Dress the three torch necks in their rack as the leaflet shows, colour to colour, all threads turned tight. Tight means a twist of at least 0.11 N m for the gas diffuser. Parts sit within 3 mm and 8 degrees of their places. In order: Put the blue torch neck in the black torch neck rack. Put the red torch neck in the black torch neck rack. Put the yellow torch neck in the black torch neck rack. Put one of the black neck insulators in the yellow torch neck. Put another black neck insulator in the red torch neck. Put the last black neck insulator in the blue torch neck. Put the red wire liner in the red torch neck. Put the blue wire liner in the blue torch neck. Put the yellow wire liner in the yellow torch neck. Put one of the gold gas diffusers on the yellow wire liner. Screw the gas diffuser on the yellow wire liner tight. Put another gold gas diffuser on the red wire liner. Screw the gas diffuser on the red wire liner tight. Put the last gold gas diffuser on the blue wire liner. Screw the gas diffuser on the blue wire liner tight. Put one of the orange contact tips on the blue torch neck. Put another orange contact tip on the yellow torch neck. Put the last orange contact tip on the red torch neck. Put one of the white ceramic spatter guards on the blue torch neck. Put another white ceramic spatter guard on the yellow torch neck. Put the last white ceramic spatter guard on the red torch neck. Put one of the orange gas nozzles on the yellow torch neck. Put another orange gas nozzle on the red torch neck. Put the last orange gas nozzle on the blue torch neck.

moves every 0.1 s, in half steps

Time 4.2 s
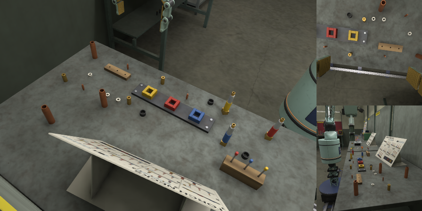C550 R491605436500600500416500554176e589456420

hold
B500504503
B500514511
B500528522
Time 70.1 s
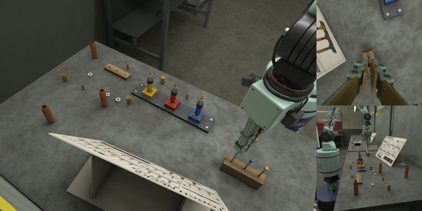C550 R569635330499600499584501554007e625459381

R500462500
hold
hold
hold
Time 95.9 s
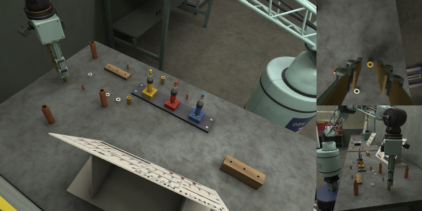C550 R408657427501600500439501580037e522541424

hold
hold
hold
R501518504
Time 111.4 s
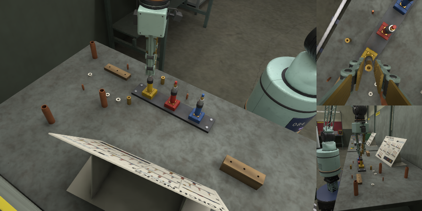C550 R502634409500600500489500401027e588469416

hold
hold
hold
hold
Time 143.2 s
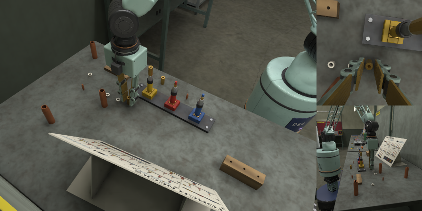C550 R481665397500600500584500446020e558492407

hold
hold
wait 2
R501488501
R501476501
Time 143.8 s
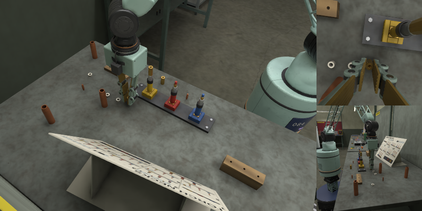C550 R481665398500600500584500446017e558492407

R499468501
R497470500
R499472499
R500472500
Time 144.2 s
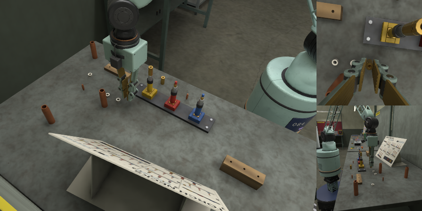C550 R481658398500600500584500446017e561489408

R500482500
hold
hold
hold
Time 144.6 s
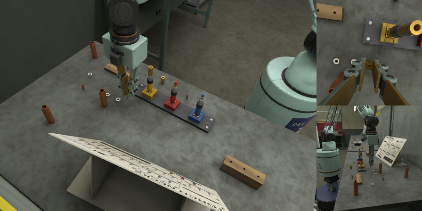C550 R481656398500600500584500446017e563488408

hold
R521484500500476500500
R543466500500450500500
R560448498500434503500
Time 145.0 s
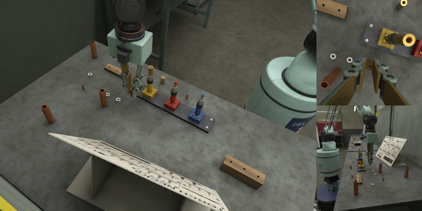C550 R486652398499600500594501467017e566484408

R562444498500430500500
R563444495500428497500
R561446494502428496500
R563448492502426496500
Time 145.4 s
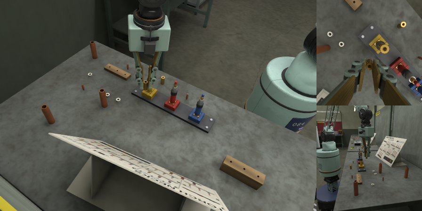C550 R499641397498600500598502517017e581474409

R564444494502426496500
R567442497502426496500
R568442498500428494500
R570452497500428494500
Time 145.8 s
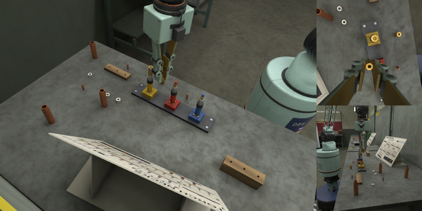C550 R512629396498600500576501565017e597465410

R568464496500428497500
R564486494500436497500
R553502496500448497500
R530512498500470494500
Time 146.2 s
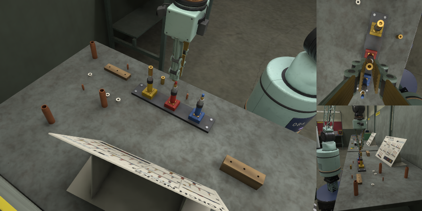C550 R524627395499600500543501590017e608460410

R511510501
hold
R499502501500500500500
hold
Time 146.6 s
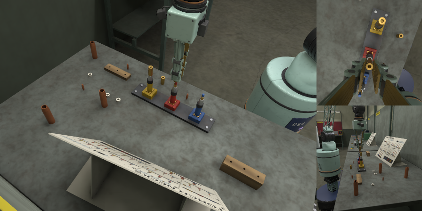C550 R525628395500600500541500591017e607460410

hold
R501502499
R503504500
R503510500
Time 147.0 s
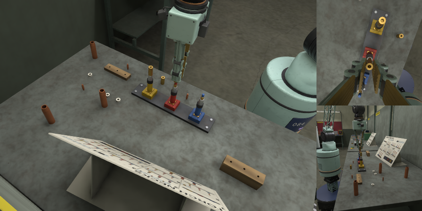C550 R525629395500600500541500591017e607460410

R501516501
R500520500
R500518500
R500518500
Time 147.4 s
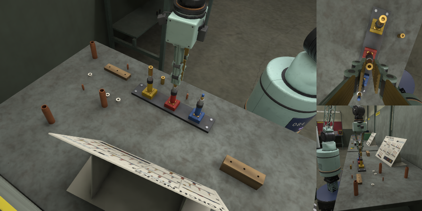C550 R525632395500600500541500591017e605461410

R500516500
R500510500
hold
hold
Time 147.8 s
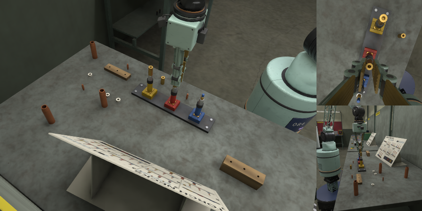C550 R525634395500600500541500591017e604462409

R499502499500532500500
R499502499500566500500
R497502497500582500500
R499502499500582500500
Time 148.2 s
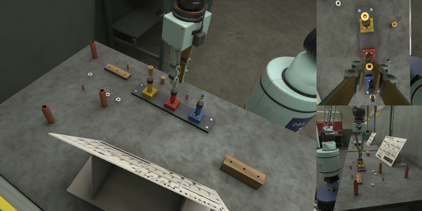C550 R525634395500600500576500565017e603462409

R499502499500582500500
R497502500499584501500
R497502500499584501500
R497502500500584500500
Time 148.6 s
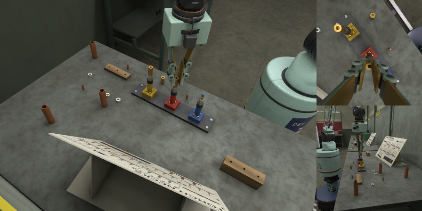C550 R525634395500600500599500512017e603462409

R497502500500584500500
R496502501500582500500
R497502503500582500500
R497502503500582500500
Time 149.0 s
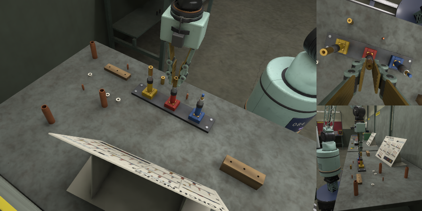C550 R524634395501600499589499455017e602462409

R499502501501582501500
R499502501501582501500
R499502501501582501500
R500502503500576500500
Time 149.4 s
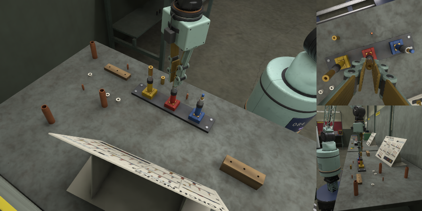C550 R524634395500600500549499413017e602462409

R500502503500550500500
hold
hold
hold
R500502500501500501515
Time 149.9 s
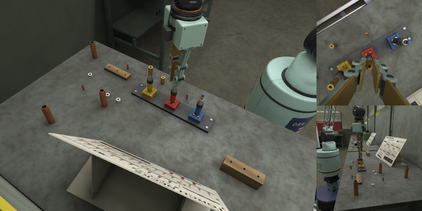C550 R524634395500600499535499406017e602462410

R500502500501500501510
hold
hold
R500500500500480500500
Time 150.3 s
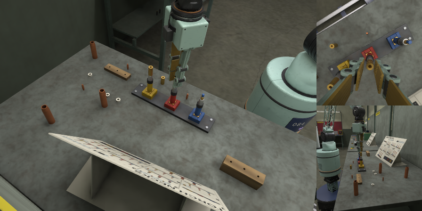C550 R524634395500600500535500406027e602462409

R501500499500448500500
R503500500500424500500
R503500500500416500500
R501500501500416500500
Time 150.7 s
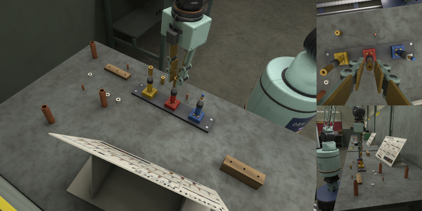C550 R525634395500600500573500432027e603462409

R500500500500416500500
R503498500500416500500
R503500500500416500500
R503500500500416500500
